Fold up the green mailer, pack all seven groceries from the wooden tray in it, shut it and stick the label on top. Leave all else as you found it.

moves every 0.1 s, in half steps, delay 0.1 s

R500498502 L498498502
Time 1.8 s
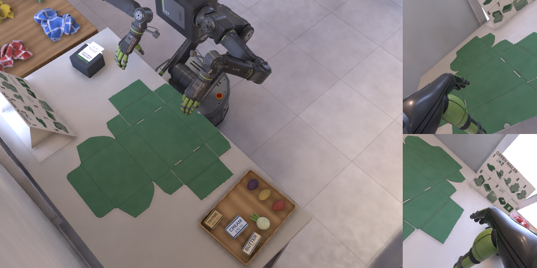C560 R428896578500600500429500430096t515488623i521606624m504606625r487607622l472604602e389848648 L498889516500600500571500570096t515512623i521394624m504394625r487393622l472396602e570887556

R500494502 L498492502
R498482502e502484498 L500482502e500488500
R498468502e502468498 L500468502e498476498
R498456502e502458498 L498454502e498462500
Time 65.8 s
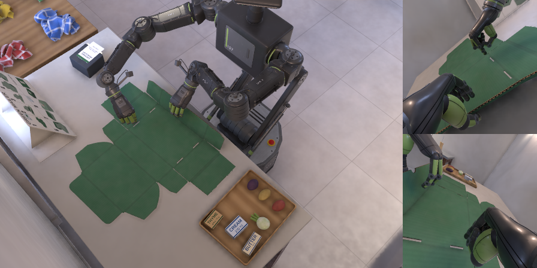C560 R433918510526595485549474417000t521544580i517547624m506544574r490540566l478539559e444867598 L481912521496600495568507573033t515485625i521437626m504436626r488435622l472434609e540843480

Li500507500m500506500r500505500l500506500
Li500507500m500506500r500505500l500506500
Li500507500m500506500r500505500l500506500
Li500506500m500506500r500505500l500506500
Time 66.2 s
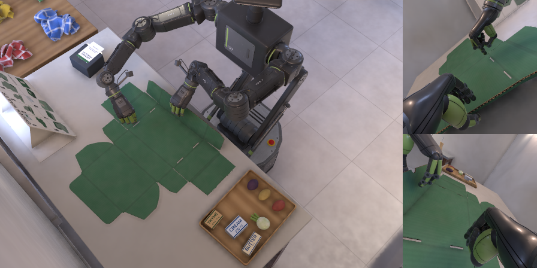C560 R433918510526595485549474417000t521544580i517547624m506544574r490540566l478539559e444867598 L481912521496600495568507573025t515485625i521445626m504443626r488441622l472441609e540843480

Lt500492499m500501499r500507500l500505500
Lt501481497i499508497m500503498
Lt500489500i500501500m500502500
Lt500494500i500501500m500501500r500505500l500504500
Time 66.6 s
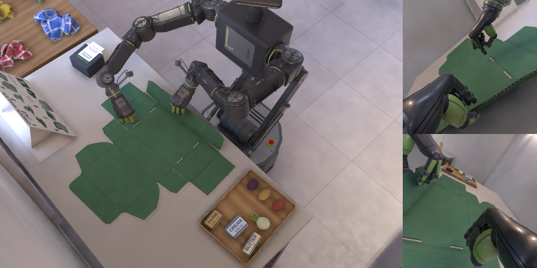C560 R433918510526595485549474417000t521544580i517547624m506544574r490540566l478539559e444867598 L481912521496600495568507573009t515475624i521452625m504448624r488448622l472447610e540843480

Lt501487497i499506498m500502499l500504500
Lt503471490i498514493m501509496r500499500l501500500
Lt504467486i498519490m501511495r500502500l501502500
Lt503472488i497519490
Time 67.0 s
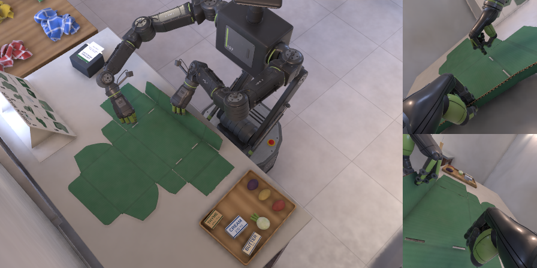C560 R433918510526595485549474417000t521544580i517547624m506544574r490540566l478539559e444867598 L481912521496600495568507573000t516466623i522453625m505452623r488451622l472449610e540843480

Lt502472488m500508497
Lt502472487i497520489r501505497
Lr501505497
L509498505500502500500
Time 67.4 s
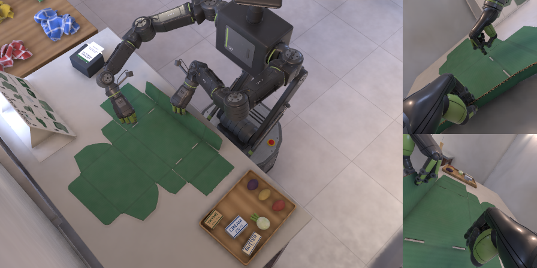C560 R433918510526595485549474417000t521544580i517547624m506544574r490540566l478539559e444867598 L481912521495600495568507573000t516466623i521454624m504453624r488453622l473451610e540843480

L514498510
L520500513500504500500
L527500520
L530498522500504500500t503471487m501507496r501502499
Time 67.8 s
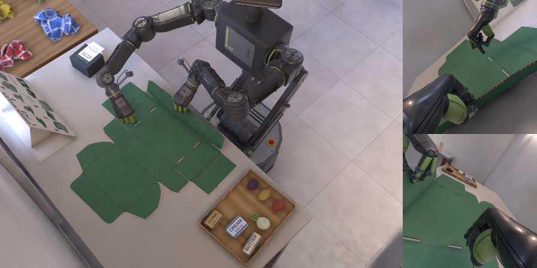C560 R433918510526595485549474417000t521544580i517547624m506544574r490540566l478539559e444867598 L484912523495600495570507572000t516466623i521454624m504454624r488454621l473451610e540843480

L530496526500506500500
L528498524500506500500e495496505
L528498524502504500500e495496505
L523498521502504500500
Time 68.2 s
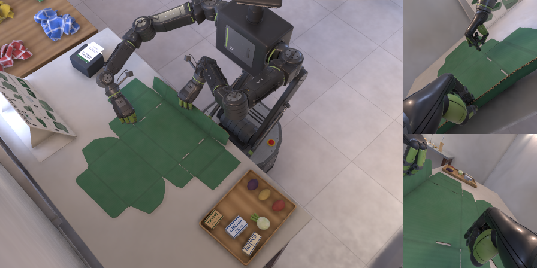C560 R433918510526595485549474417000t521544580i517547624m506544574r490540566l478539559e444867598 L489912528495600495572508569000t516466623i521454624m506454624r488454621l473451610e539843481

L518498513
L511498506m499508496r500501500
hold
hold
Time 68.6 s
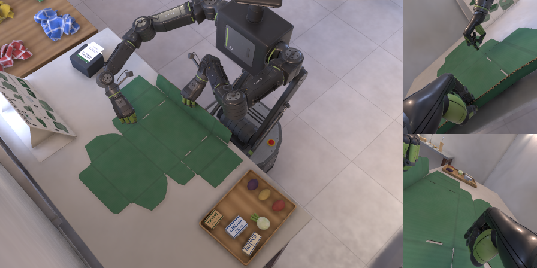C560 R433918510526595485549474417000t521544580i517547624m506544574r490540566l478539559e444867598 L492912531495600495573507568000t516466623i521454624m506454624r488454621l473451610e538843481

R503504495502500502500
R504512489505498503500 L502498502
R506516487505498505500
R506514487507498505500
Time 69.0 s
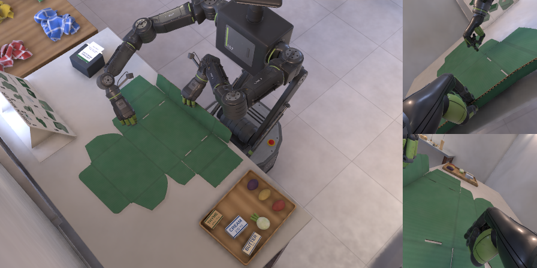C560 R433920508525596487550476417000t521544580i517547624m506544574r490540566l478539559e444867596 L492912531495600495573507568000t516466623i521454624m506454624r488455621l473451610e538843482

R504514489507500505500
R506514487507500505500
R506514489507498505500 Lm499508495
R506514489505498505500
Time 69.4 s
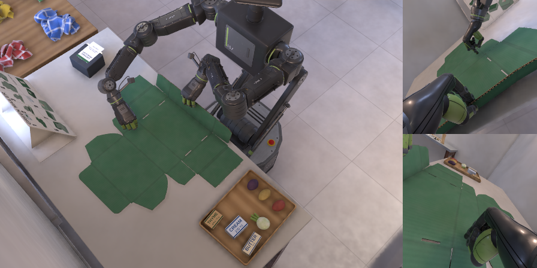C560 R434924506521597492552482416000t521544580i517547624m506544574r490540566l478539559e446867591 L492912531495600495573507568000t516466623i521454624m506454624r488455621l473451610e538843482

R505510493
R504508497
R502506500
R502506500
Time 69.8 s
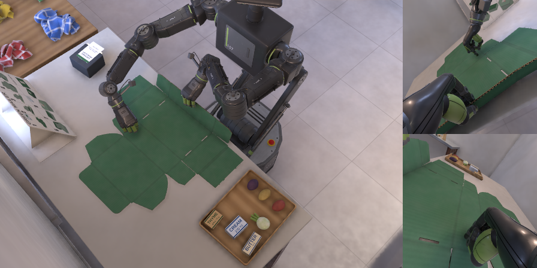C560 R434926505520598494552484416000t521544580i517547624m506544574r490540566l478539559e447868588 L492912531495600495573507568000t516467623i521454624m503455624r488455621l473451610e538843482

R502506502
R502510502 Lr500499500
R502514502i500502501
R503516504
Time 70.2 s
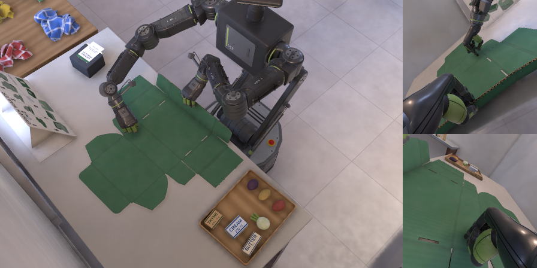C560 R434927504520598493552484416000t521544580i518546624m506544574r490540566l478539559e447869588 L492912531495600495573507568000t516467623i521454624m503454624r488454621l473451610e538843482

Ri499504501 Li498519490r500503498
hold
R503518504
Ri499505502
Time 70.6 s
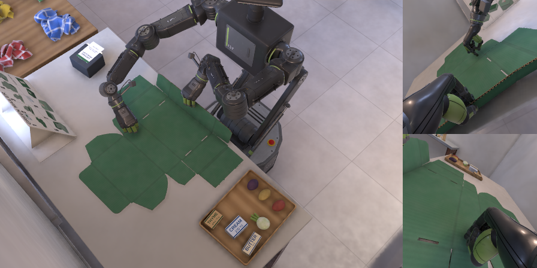C560 R434927504520598493552483416000t521544580i518546624m506544574r490540566l478539559e447869588 L492912531495600495573507568000t516467623i520454624m503454624r488455620l473451610e538843482

Ri499506502
Ri499506502 L502496498
Ri499505502 L502490498502500498500
L499484496
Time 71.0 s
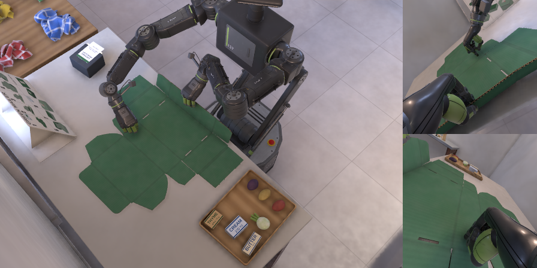C560 R434927504520598493552483416000t521544580i518545624m506544574r490540566l478539559e448869587 L492911531495600495573507568000t516467623i520454624m503454624r488455620l473451610e538843481

L497474492503500495500t502471487m502509494r501501500
Ri499506502 L494466489507500495500
Ri499506502 L492462487507500493500
L490458485507500493500
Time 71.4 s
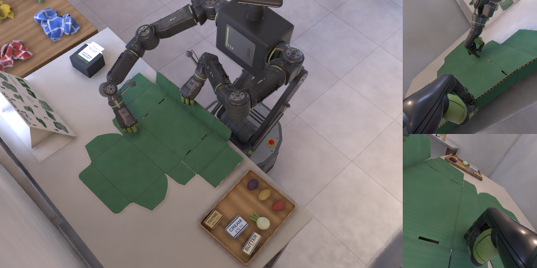C560 R434927504520598493552483416000t521544580i518545624m506544574r490540566l478539559e448869587 L491906530498600499573502568000t516466623i520454624m505454624r488455621l473451610e540841479

Ri499507502 L485454482509500493500
Ri498508502 L482452478509500493500e522472486
L482454478509500493500
L483458480507500493500
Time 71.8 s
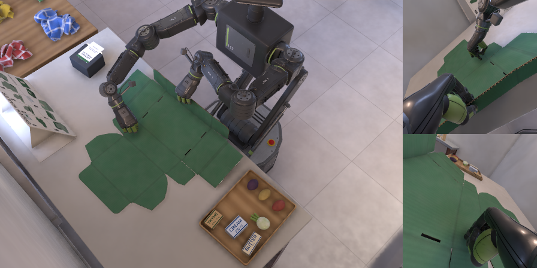C560 R434927504520598493552483416000t521544580i518545624m506544574r490540566l478539559e447869587 L488897526504600505573494568000t516466623i520454624m506454624r488455621l473451610e544836476

L485466484507500495500
Ri498509503 L490476487505500495500
L495484493
hold
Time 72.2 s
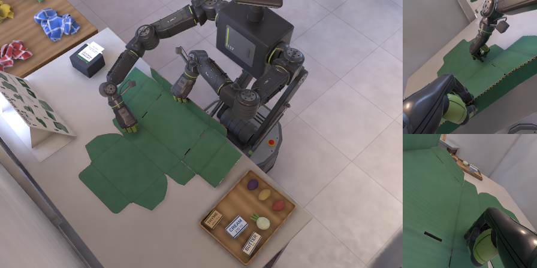C560 R434927504520598493552483416000t521544580i518546624m506544574r490540566l478539559e447869588 L485891523508599509573487567000t516466623i520454624m506454624r488455621l473451610e547833475

Ri498510503
Ri498510503
hold
Ri498511503
L500498498
L500500498
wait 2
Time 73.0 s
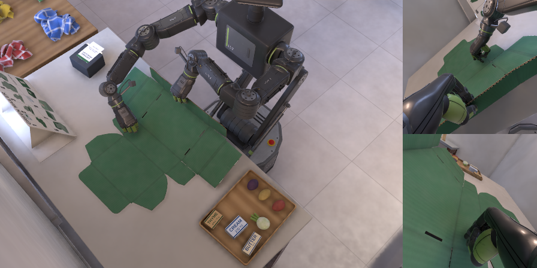C560 R434927504520598493552483416000t521544580i517547624m506544574r490540566l478539559e447869588 L485891523508599509573488567000t516466623i520454624m506454624r488455621l473451610e547833475

hold
L490482487506500497500
L478464475509500493500
L469456468509500491500
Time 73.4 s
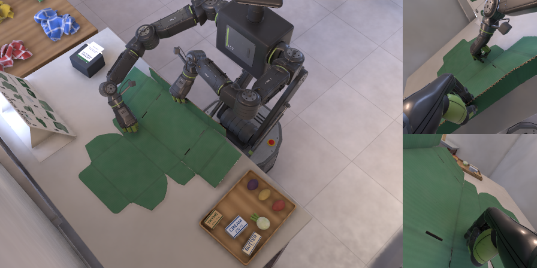C560 R434927504520598493552483416000t521544580i517547624m506544574r490540566l478539559e447869588 L483889521510599512573485567000t516466623i520454624m506454624r488455621l473451610e547833475

L466458467509500491500i498518490r500503499
L466462467511500492500
L468466466511500492500
L468470466509500493500
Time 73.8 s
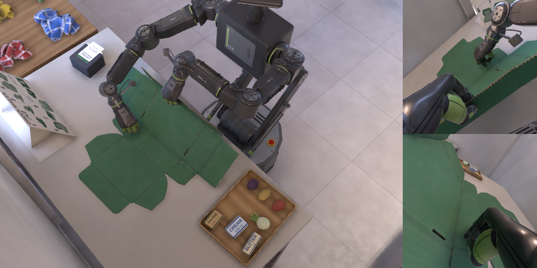C560 R434927504520598493552483416000t521544580i517547624m506544574r490540566l478539559e447869588 L476880514517597519572475565000t516466623i521454624m506454624r488455621l473451610e548831475

L469476468507498493500e488490512
L474480474505498495500
L481486481504500497500
L490492489
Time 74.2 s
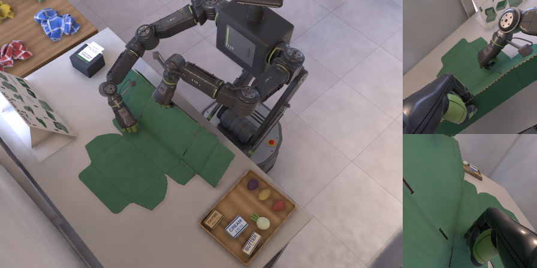C560 R434927504520598493552483416000t521544580i517547624m506544574r490540566l478539559e447869587 L471876508522595524570468564000t516466623i521454624m506454624r487455621l473451610e546830477

L498498498
L510504511496498503500
L522510523495498505500m500510493r501503497
L534520533493500507500
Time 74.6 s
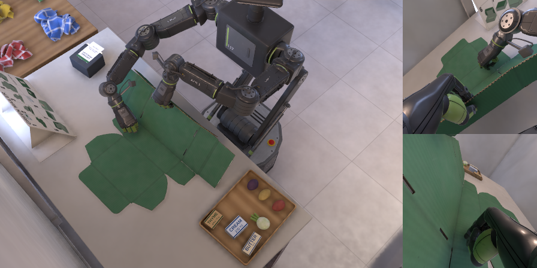C560 R434927504520598493552483416000t521544580i517547624m506544574r490540566l478539559e447869587 L471876509522595523570468564000t516466623i521454624m506454624r487455622l473451610e545830477

L541528540489500510500
L541534540489500510500m501509494
R505518503 L538536539489500510500e504502497
R505510503 L536542539489498510500e498502502
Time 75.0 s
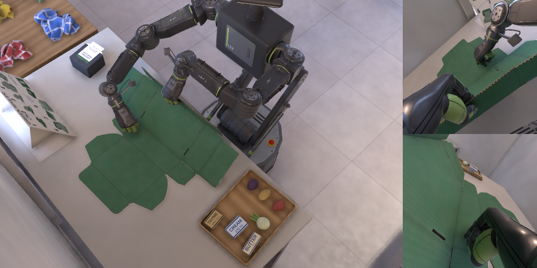C560 R434927504520598493552483416000t521544580i517547624m506544574r490540566l478539559e447869588 L479883517515598516572478566000t516466623i521454624m504454623r488455620l473451610e548831475

R505500505e496492503 L536544535489498510500
R505486505i498510502e493484505 L529540528491500509500
R503472504i499509501 L526534522493500507500
R495464509i501495499 L525534520493500505500
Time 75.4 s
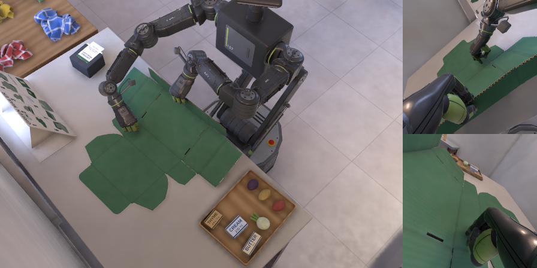C560 R434925505520598494552484416000t521544580i516556627m506544574r490540566l478539559e446867589 L484892523508599509573488567000t516466623i521454624m505454623r488455620l473451610e547832475

R492460511500500500500i501494498 L523532521493500507500
R490466514i501494498 L523538521491500507500
R486468516 L523542519491500507500
R485470519 L519542517493500507500r501502500
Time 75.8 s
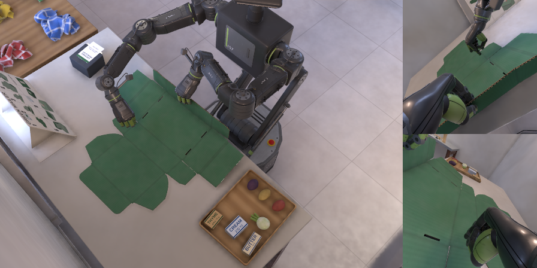C560 R431918508520598494552484416000t521544580i518546624m506544574r490540566l478539559e445864591 L489900527502600503573497568000t516466623i521454624m505455623r488455620l473451610e544835477

R485474519i500502501 L517540516493500507500
R483476521i500502501 L514534512493500507500
R483476521 L512530510493500505500
R488480516 L509524507495500505500
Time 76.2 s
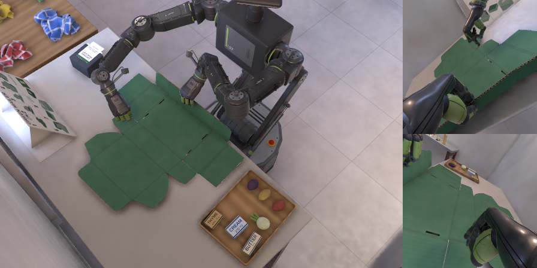C560 R427913512520598494552484416000t521544580i518547624m506544574r490540566l478539559e444862594 L491908530497600497573504568000t516466623i521454624m505455623r488455621l473451610e540840480

R494486511 L507518505
R499492504
hold
hold
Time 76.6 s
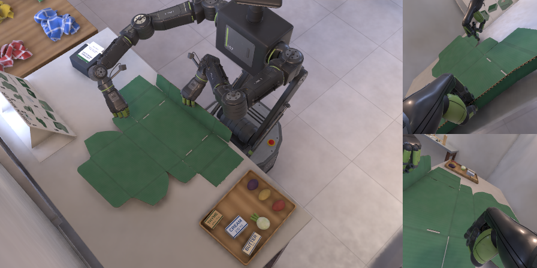C560 R425910514520598494552484416000t521544580i518548625m506544574r490540566l478539559e443860595 L492912531495600495573507568000t516466623i521454624m505455623r488455621l473451610e538843481

hold
L506498501t501478492i498514494m500507496e499494504
L509498503t500492498i499505498m500502499r500501500
L509488505500500500500t500501500i500499500m500499500r500499500l500499500
L509474503i500499500r500499500
